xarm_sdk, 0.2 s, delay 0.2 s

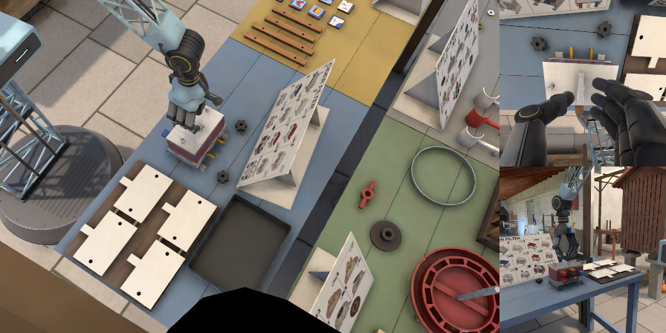R 691 245 174, -1 -5 -100, -8 -100 5, 29, tips 0 -27 176, 30 25 178, 0 25 178, -30 25 178. Base. Camera 1105 -264 1222, -16 38 -91, 89 45 3
arm.set_servo_cartesian([690.9, 245.2, 174.2, 176.9, 0.1, -4.4])
arm.set_gripper_position(160)
arm.move_thumb(0.0, -26.9, 175.6)
arm.move_index(30.3, 24.9, 177.7)
arm.move_middle(0.0, 25.0, 177.9)
arm.move_ring(-30.3, 25.3, 177.6)
base.move(0.0, 0.0, 0.0)

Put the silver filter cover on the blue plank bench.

arm.set_servo_cartesian([690.8, 245.2, 169.6, 176.9, 0.1, -4.4])
arm.set_gripper_position(199)
arm.move_thumb(0.0, -31.1, 175.5)
arm.move_index(30.3, 28.0, 177.7)
arm.move_middle(0.0, 28.0, 177.9)
arm.move_ring(-30.3, 28.8, 177.5)
